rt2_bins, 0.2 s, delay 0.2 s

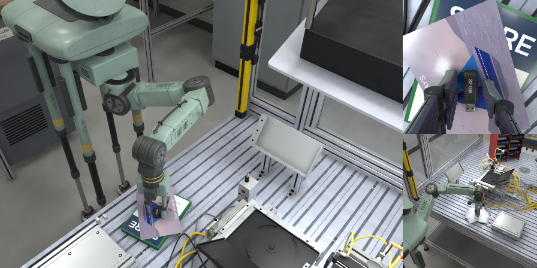R 688 -238 34, 1 0 -100, -83 -56 -1, 32. Camera 1242 -644 938, -51 55 -66, 73 68 1

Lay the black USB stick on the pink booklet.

0 128 128 134 128 128 128 171
